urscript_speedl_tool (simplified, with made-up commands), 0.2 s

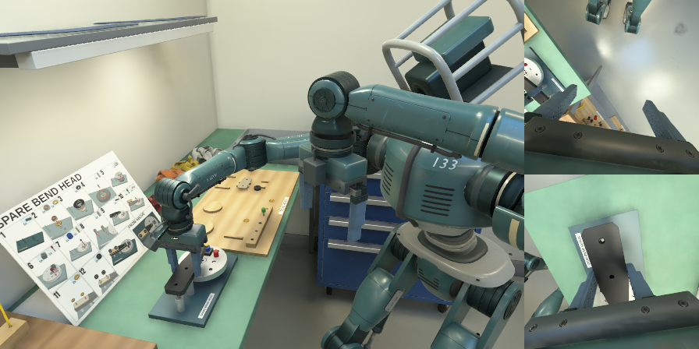R -205 573 691, 1 100 1, -97 1 25, 48. L 100 335 528, 0 100 0, 53 0 -85, 110. Base. Camera 662, -2 43 90, 100 4 0

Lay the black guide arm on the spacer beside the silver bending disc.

right: speedl(in_tool([-0.002, 0.001, 0.016, 0.00, 0.00, 0.00]), a=5)
right: rq_move(167)
left: speedl(in_tool([0.000, 0.000, 0.000, 0.00, 0.00, 0.00]), a=5)
left: rq_move(0)
set_base([0.000, 0.000, 0.00])
